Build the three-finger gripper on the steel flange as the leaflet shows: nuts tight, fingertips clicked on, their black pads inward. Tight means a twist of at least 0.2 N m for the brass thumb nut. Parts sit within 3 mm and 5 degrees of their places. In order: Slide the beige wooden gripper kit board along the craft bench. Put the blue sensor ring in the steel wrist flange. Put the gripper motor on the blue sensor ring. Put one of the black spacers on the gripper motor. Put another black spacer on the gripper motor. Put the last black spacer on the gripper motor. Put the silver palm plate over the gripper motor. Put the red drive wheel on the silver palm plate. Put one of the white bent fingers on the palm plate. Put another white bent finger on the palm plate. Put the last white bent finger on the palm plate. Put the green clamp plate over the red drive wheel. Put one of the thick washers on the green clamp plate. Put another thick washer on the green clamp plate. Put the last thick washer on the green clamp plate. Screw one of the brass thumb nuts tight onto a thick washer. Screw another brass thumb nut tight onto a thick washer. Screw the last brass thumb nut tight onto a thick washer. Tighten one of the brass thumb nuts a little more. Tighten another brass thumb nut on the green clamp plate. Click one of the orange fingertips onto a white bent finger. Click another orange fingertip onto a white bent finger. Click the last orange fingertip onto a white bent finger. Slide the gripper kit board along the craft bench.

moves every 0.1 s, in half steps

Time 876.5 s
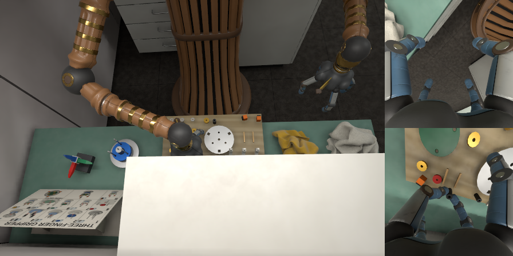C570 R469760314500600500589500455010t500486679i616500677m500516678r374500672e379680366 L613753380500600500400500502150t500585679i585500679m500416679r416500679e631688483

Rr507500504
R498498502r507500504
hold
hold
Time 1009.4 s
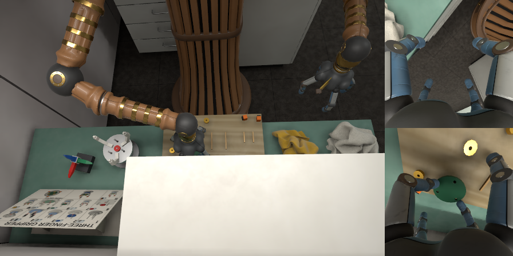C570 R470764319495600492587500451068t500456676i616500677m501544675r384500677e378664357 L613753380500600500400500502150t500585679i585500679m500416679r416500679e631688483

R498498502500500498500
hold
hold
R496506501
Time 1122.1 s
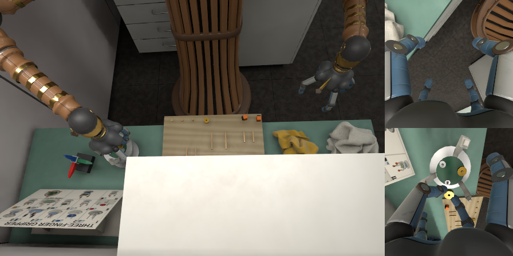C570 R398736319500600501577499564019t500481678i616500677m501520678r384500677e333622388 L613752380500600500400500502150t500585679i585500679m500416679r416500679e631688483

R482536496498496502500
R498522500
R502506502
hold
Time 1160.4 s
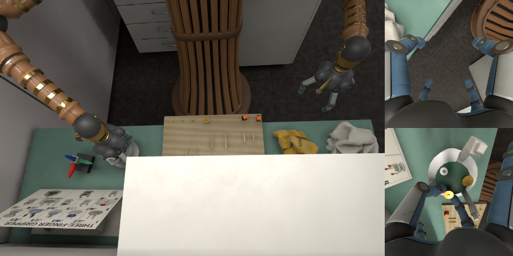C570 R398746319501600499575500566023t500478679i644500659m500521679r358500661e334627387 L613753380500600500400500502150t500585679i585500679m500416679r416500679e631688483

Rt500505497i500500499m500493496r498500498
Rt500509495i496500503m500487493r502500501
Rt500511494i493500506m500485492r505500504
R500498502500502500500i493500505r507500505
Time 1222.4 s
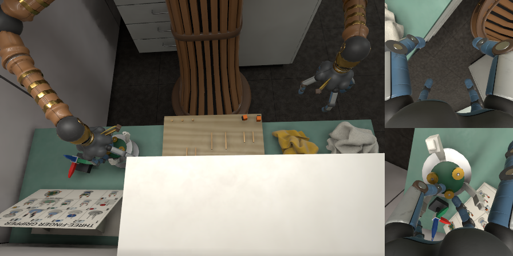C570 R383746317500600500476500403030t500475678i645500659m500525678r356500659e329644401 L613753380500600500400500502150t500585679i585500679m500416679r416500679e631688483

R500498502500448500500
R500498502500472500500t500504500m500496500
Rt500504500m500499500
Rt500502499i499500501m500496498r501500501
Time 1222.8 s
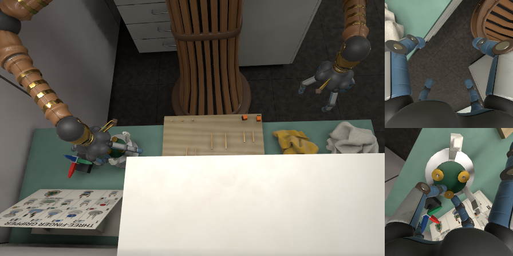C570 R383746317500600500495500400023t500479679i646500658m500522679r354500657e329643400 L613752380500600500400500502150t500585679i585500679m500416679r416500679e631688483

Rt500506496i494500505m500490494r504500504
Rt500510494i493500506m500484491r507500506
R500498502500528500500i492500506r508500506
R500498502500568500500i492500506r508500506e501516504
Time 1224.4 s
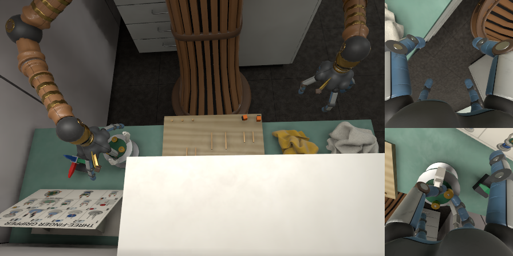C570 R383746317500600500406500535023t500478679i622500675m502521678r379500675e332663407 L613752380500600500400500502150t500585679i585500679m500416679r416500679e631688483

R502498502500410500500t500498500m500502500
R500498502500402500500e492458483
R500500502500402500500m500501499
R500498502500402500500t500499500i507500496m500501500r493500496e494462485
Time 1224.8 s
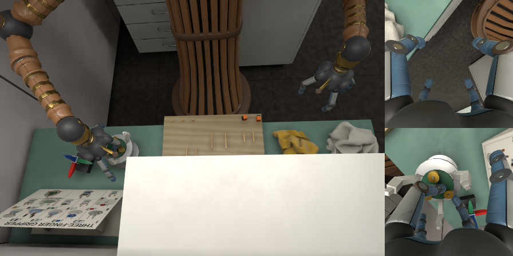C570 R383746317500600500408500461026t500477679i622500675m502522678r378500674e330654404 L613753380500600500400500502150t500585679i585500679m500416679r416500679e631688483

R500498504500404500500t500499500i513500492m499502500r485500491
R500496502500404500500t500499500i513500492m499502501r485500490e498466484
R500498502500402498500t500499500i511500492r486500490
R500498502500402498500i513500489m499501501r488500491e500472486
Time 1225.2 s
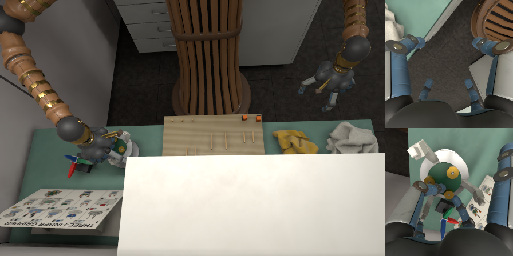C570 R383746317500600500451500413029t500476679i636500666m501524678r362500664e329646402 L613752380500600500400500502150t500585679i585500679m500416679r416500679e631688483

R500500502500420500500t500504500m499496500
R500498500500446500500
R500498502500496500500t500504500m500495500e503496492
R500498502500554500500t500501500m500499500e502512502
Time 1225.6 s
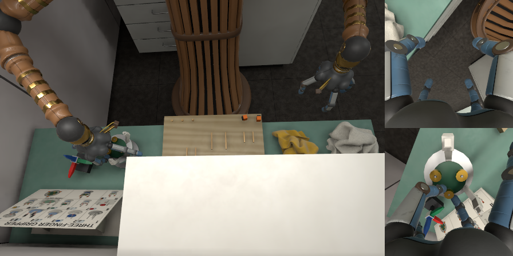C570 R383746317500600500480500402023t500479679i646500657m500522680r354500658e329643400 L613752380500600500400500502150t500585679i585500679m500416679r416500679e631688483

R500498502500586500500t500504497i498500502m500493496r501500501
R500500502500594500500t500508495i493500506m499487492r505500505e503530508
R500498502500588500500t500510494i492500506m500485491r508500507
R500498502500554500500i492500506m499486493r508500506
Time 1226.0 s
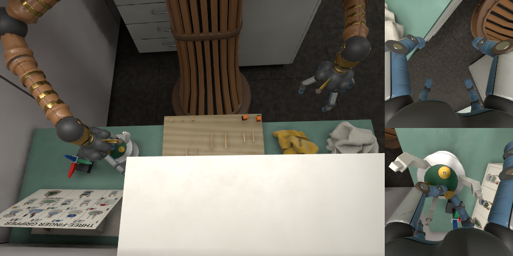C570 R383746317500600501424501435019t500480677i639500663m501519677r360500663e330649402 L613752380500600500400500502150t500585679i585500679m500416679r416500679e631688483

R500498502500518500500i492500506m498487493r508500506
Ri492500505r508500506
Rt500509496i492500505r508500505
R500498502498506500500i492500505r508500505
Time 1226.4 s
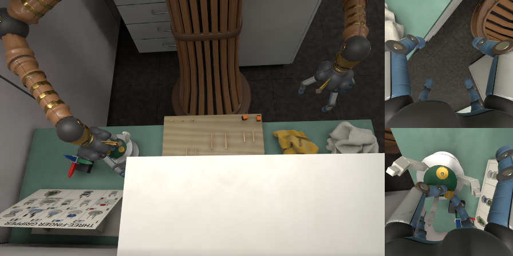C570 R383746317500600500422501438019t500480678i629500670m501519677r371500670e330650403 L613752380500600500400500502150t500585679i585500679m500416679r416500679e631688483

R500498502498538500500i492500505r506500504e501510504
R500498502500574500500i492500505r507500504
R500498502500588500500i491500504r505500503e507530507
R500498502500590502500
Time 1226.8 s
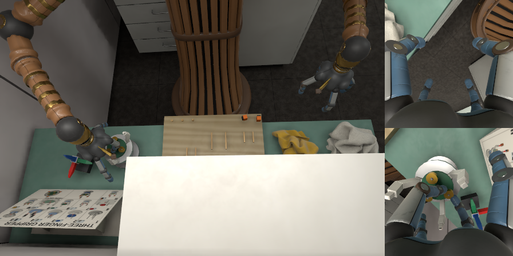C570 R383746317500600500401500488019t500480678i618500676m500519677r378500675e330654405 L613752380500600500400500502150t500585679i585500679m500416679r416500679e631688483

R500498502500590502500t500509495i495500502r502500501e509534507
R500498502500586500500t500507496i499500501m499490495r501500500
R500498502500566500500t500502499i501500500m500497499e507526507
R500498502500538500500t500499500i502500499m500501500r499500499
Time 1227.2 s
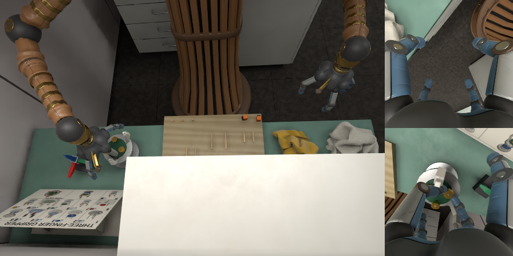C570 R383746317501600500410500543020t500480678i617500676m500520678r379500675e332662407 L613752380500600500400500502150t500585679i585500679m500416679r416500679e631688483

R500498502500480502500t500499500
R500498502500426502500t500498500m500502500r499500500e492466487
R502498502500404500500t500498500m500502500
R502498502500402500500e492460485
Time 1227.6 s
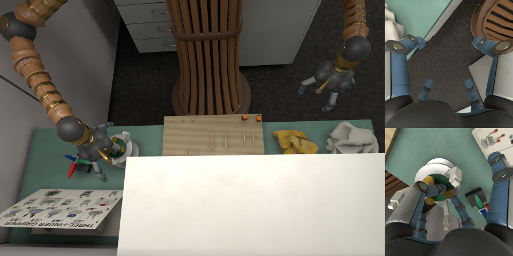C570 R384746317500600500400500491026t500477678i618500676m500522678r377500674e331657405 L613753380500600500400500502150t500585679i585500679m500416679r416500679e631688483

R500498504500402500500m500501499
R500498502500402498500i504500498r497500498e493464489
R500498502500404498500t500499500i514500492m500502500r487500492
R500498502500404500500i517500490m500502501r486500491e498468486
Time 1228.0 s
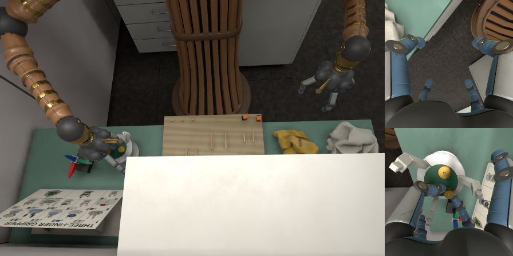C570 R383746317500600500434500425027t500476678i627500671m500523677r369500670e330649403 L613752380500600500400500502150t500585679i585500679m500416679r416500679e631688483

R500498502500402500500t500499500i515500490r488500491
R500498502500406500500t500502500i516500488m500500501r488500490e500470484
R500498502500430500500t500504501m500497501
R500498502500462500500m500496500
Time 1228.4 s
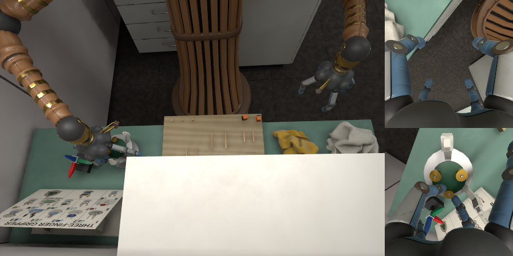C570 R383746317500600500488500401025t500478679i644500658m500523679r357500661e329643400 L613753380500600500400500502150t500585679i585500679m500416679r416500679e631688483

R500500502500520500500t500505500m500495500
R500500502500572500500t500502499m500498499e503522504
R500500502500592500500t500506496i498500502m500493496r500499500
R500498502500594500500t500509494i495500504m500487492r504500504e503528508
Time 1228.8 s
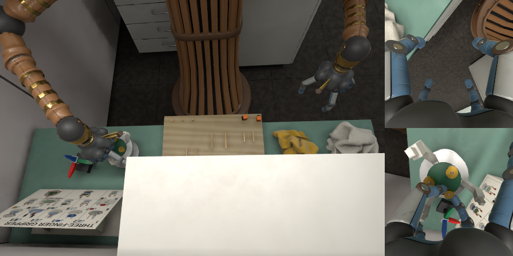C570 R383746317500600500441500419020t500481678i645500658m501520678r356500659e329646401 L613753380500600500400500502150t500585679i585500679m500416679r416500679e631688483

R500498502500576500500t500511494i492500506m499485492r508500507
R500498502500538500500i492500506r509500507
Ri492500506r508500506
Ri492500505m499487493r508500506
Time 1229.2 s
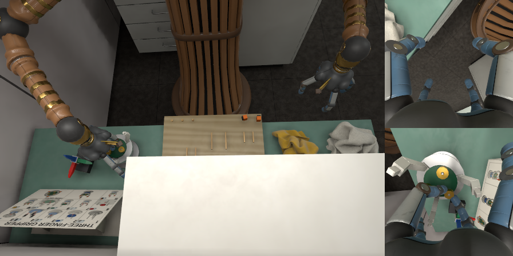C570 R383746317500600501422500437019t500481678i635500666m501519678r366500667e330650403 L613752380500600500400500502150t500585679i585500679m500416679r416500679e631688483

Ri492500505r508500505
R500496500498518500500i492500505
R500496500498554500500e504514502
R500498502500580500500i494500504m499487493r505500503
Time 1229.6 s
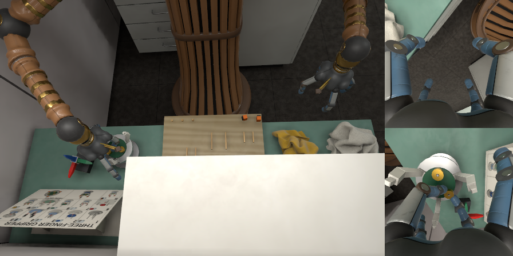C570 R383746317500600500408500461019t500481678i626500671m500519678r373500672e330651404 L613752380500600500400500502150t500585679i585500679m500416679r416500679e631688483

R500498502500590500500i494500504r506500503e507530507
R500496502500590500500i493500504
R500498502500590500500i493500504r503500502e509534509
R500496502500580502500t500506497i498500501m499493496r501500500
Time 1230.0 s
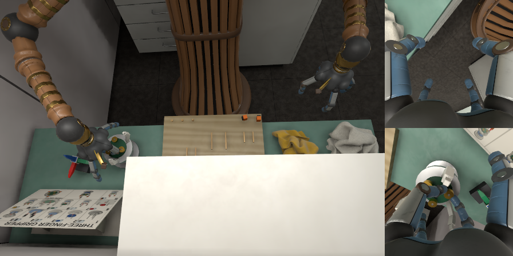C570 R383746317501600500404500528019t500481678i618500676m500519678r379500675e331659406 L613752380500600500400500502150t500585679i585500679m500416679r416500679e631688483

R500496502500558502500t500501500i504500498m500499500r498500499
R500498502498516500500t500499500m500501500
R500498502498456500500t500499500m500501500r498500499e495478491
R500498502500414502500t500498499m500502499
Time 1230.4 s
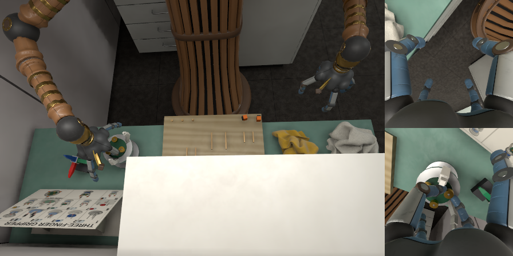C570 R383746317500600500402500522023t500478679i623500674m500521678r377500674e332660407 L613752380500600500400500502150t500585679i585500679m500416679r416500679e631688483

R500498502500402500500t500498499m500503499e492458481
R502500502500402500500t500498499m500502500
R500498502500402500500t500499500e496464481
R500498504502402500500t500499500i506500497r494500497
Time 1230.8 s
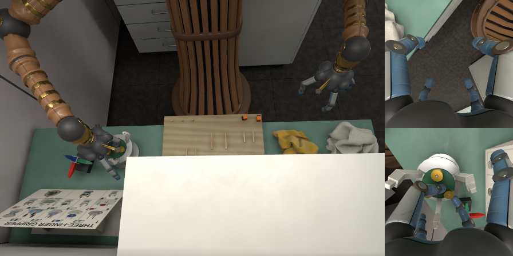C570 R384746317500600500410500456027t500476678i623500674m500523678r377500674e330651403 L613753380500600500400500502150t500585679i585500679m500416679r416500679e631688483

R498496502500404500500i514500491m500501501r486500491e496466487
R502498502500404498500t500499501i516500489r485500490
R502498502500402500500i514500489m500501501r487500491e500470484
R500498502500414500500t500504500i511500491m500496500r488500491
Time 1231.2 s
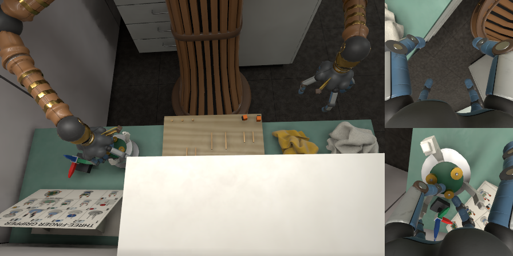C570 R384746317500600500472500404030t500475679i641500662m500525679r359500662e329644401 L613752380500600500400500502150t500585679i585500679m500416679r416500679e631688483

R500498502500440500500t500505500m500495500
R498500502500484500500t500505500m500495500
R500498502500542500500t500501499m500498499e502510500
R500498502500582500500t500505497i498500502m500492496r502500502
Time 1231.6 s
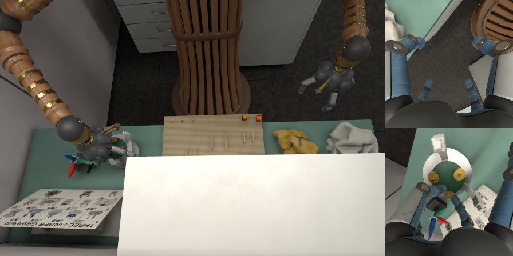C570 R383746317500600500467500406022t500479679i645500658m500521679r354500658e329643400 L613753380500600500400500502150t500585679i585500679m500416679r416500679e631688483

R500500502500594500500t500509495i495500504m500487492r508500506e503528508
R500500502500594500500t500510494i492500506m499485491
R500498502500562500500t500510495i492500506r508500506
R500498502500524500500i492500506m498486493r508500506
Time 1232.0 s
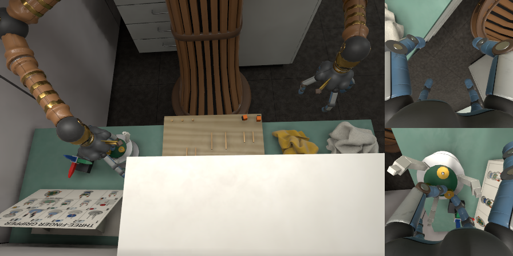C570 R383746317500600501422500437019t500481678i637500664m501519678r364500665e330650403 L613752380500600500400500502150t500585679i585500679m500416679r416500679e631688483

Ri492500505r508500505
Ri492500505r508500505
R500498502498500500500i492500505r508500505
R500498502498530500500i494500504r508500505e502504498
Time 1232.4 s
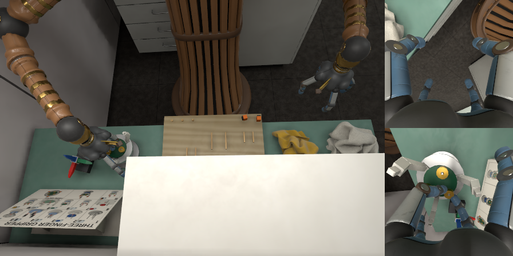C570 R383746317500600500420500440019t500481678i627500670m501519678r374500672e330650403 L613753380500600500400500502150t500585679i585500679m500416679r416500679e631688483

R500498502500568500500i494500504r508500504
R500498502500586500500i494500504m497486492r509500504e507530505
R500498502500590500500i493500504r507500503
R500498500500592500500i493500504m496486492e509536509
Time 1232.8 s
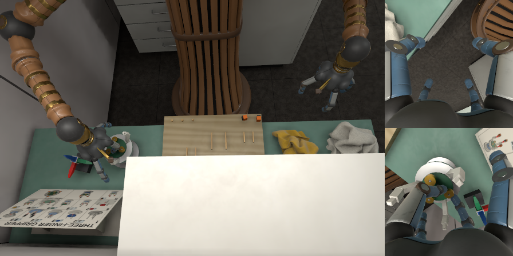C570 R383746317500600501400500501019t500481678i620500675m502519678r384500676e331656405 L613752380500600500400500502150t500585679i585500679m500416679r416500679e631688483

R500498502500590500500t500509496i496500502m496488494r501500501
R500498502498572502500t500504498i501500500m498495497r499500500e507524505
R500498500498546502500t500500499i504500498m499500500
R500498500500492500500t500499500m499501500r499500499
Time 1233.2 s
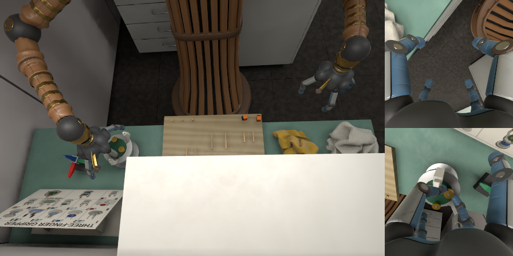C570 R383746317500600500410500544022t500479679i620500675m503520678r383500676e332661407 L613753380500600500400500502150t500585679i585500679m500416679r416500679e631688483

R500500502500434500500t500499500m498501500e496474487
R500500504500406502500t500498500m499502500
R500498504500402500500t500497500i502500499m500503500r498500499e492460483
R502498502500404500500
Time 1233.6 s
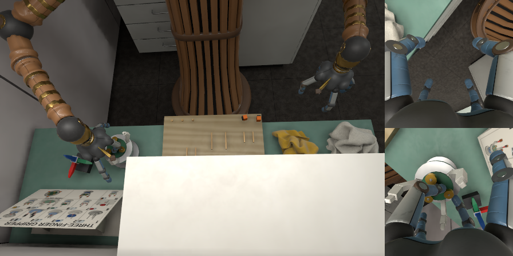C570 R383746317500600500403500476027t500476679i622500674m502523678r382500675e330654404 L613753380500600500400500502150t500585679i585500679m500416679r416500679e631688483

R500498502500404500500i508500495m499502500r491500496e496464483
R500498502500402500500i515500490r482500490
R500498502500402500500i516500489m499501500r481500488
R500498502502404498500i513500491r484500489e500470484
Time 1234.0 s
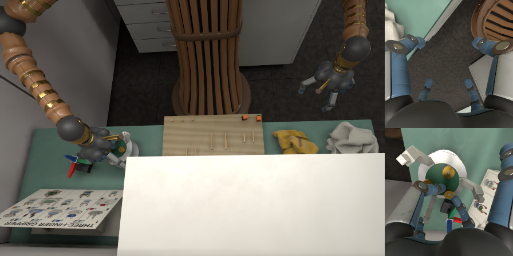C570 R384746317500600500446500416029t500475679i637500664m501524678r364500665e329647402 L613753380500600500400500502150t500585679i585500679m500416679r416500679e631688483

R500498502502408500500t500501500i511500492m499500500r488500491
R500498502500426500500t500505500m499496500e499476490
R502498502500450500500
R500498502500502500500t500505500m500496500
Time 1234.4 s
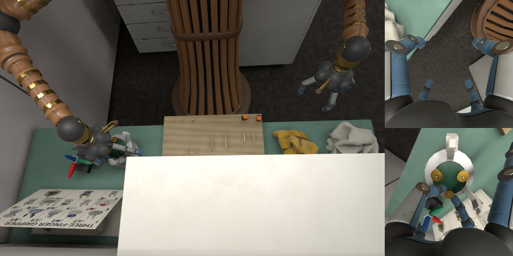C570 R383746317499600500490500401022t500479679i646500658m500522679r354500658e329642400 L613753380500600500400500502150t500585679i585500679m500416679r416500679e631688483

R500498502500558500500m500495500e501518504
R500498502500588500500t500504498m500495498
R500498502498596500500t500508495i496500504m499489493r504500503e503530510
R500500502498586500500t500512493i492500507m498484490r508500507
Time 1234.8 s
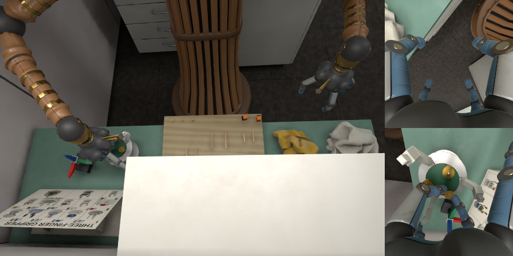C570 R383746317500600500432500427020t500481679i644500660m501520678r357500660e329647402 L613752380500600500400500502150t500585679i585500679m500416679r416500679e631688483

R500500502500550500500i491500507r508500506
Rt500511494i492500507m497486492r508500506
Ri492500506r508500506
Ri492500505m494486492r508500505
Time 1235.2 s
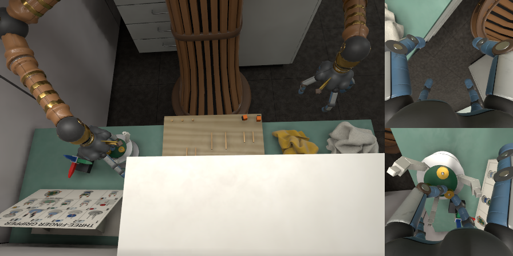C570 R383746317500600500422500437018t500481678i633500668m503519678r367500668e330649403 L613752380500600500400500502150t500585679i585500679m500416679r416500679e631688483

R500498500498508500500t500514492i493500505m494482490r508500505e500498498
R500498500498544500500t501521487i495500503m495472482r507500504e502508502
R500498502500576500500t500522486i495500503m495471481r508500505
R500498502500588500500i497500501m494471481r508500504e507532507
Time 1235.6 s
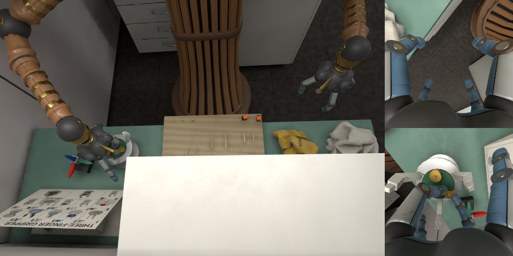C570 R383746317500600500404500472017t500482678i625500673m504519677r377500674e330652404 L613752380500600500400500502150t500585679i585500679m500416679r416500679e631688483

R500498502500592500500i497500502
R500496500500592500500t501522487i496500502m491471481r504500502e507532509
R498496500500586500500t500516491m495479487
R498498500498566502500t500504498i500500499m496493497r499500500
